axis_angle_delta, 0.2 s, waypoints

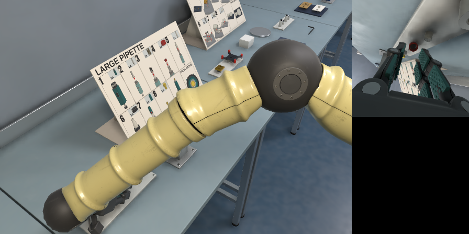R 844 25 853, 16 -76 -63, 98 21 0, 29. Camera 418 377 1554, 43 -63 -65, -82 -57 0

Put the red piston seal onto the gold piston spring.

position: 0.1 -0.5 -0.4
